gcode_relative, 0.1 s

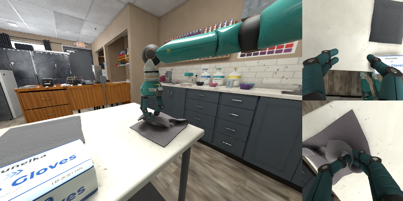R 475 -314 916, 0 0 -100, 29 96 0, 0, tips 0 -12 145, 12 4 147, -12 4 147. L 499 291 1117, 29 0 -96, 1 -100 0, 70, tips 0 44 146, 12 -42 147, -12 -43 147. Head -40 14. Camera 179 -60 1084, 74 -63 -25, -65 -76 0

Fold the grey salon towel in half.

T1 G91 G1 X-0.1 Y1.4 Z-4.0 A0.0 B0.0 C1.0 S0.0
T2 G91 G1 X0.0 Y0.0 Z0.0 A0.0 B0.0 C0.0 S69.7
